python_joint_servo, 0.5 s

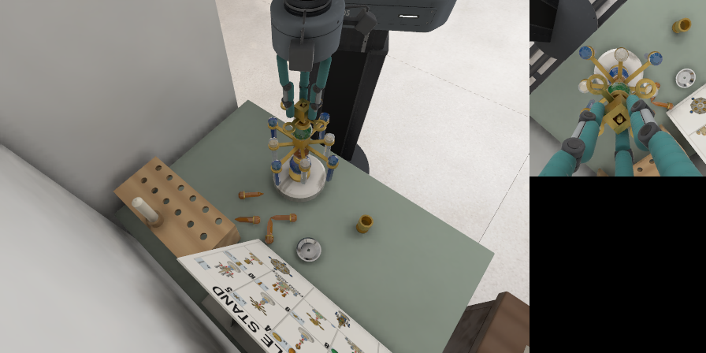R joints -49 89 19 121 -12 47 -25, 394 -77 278, 0 0 -100, 47 88 0, 33. Torso joints 871. Base. Camera 792 -33 706, -48 -17 -86, -21 97 -7
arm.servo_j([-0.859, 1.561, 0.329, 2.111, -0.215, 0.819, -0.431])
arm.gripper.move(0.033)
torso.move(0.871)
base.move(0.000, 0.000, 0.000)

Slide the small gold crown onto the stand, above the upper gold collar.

arm.servo_j([-0.869, 1.570, 0.370, 2.129, -0.197, 0.749, -0.409])
arm.gripper.move(0.028)
